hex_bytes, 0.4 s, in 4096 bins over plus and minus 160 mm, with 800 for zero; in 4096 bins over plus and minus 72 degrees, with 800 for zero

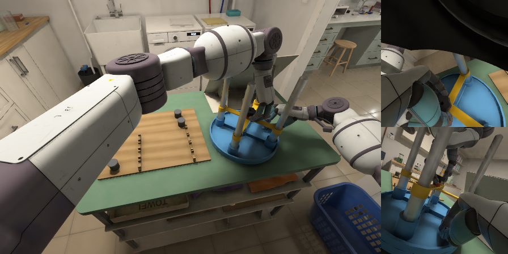R 359 578 565, -46 88 7, -76 -44 48, 0, tips 20 55 151, 30 65 155, 6 61 152. L 241 457 539, -14 97 21, -40 -25 88, 40, tips 21 -29 153, 30 -90 155, 5 -88 154. Base. Head 6 46. Camera 617, 0 72 70, 100 0 0

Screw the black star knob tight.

800800800800800800FFF8008008008008008008008008008068057FD80381B7928598028617FF7F479780080E78A802800800800800800
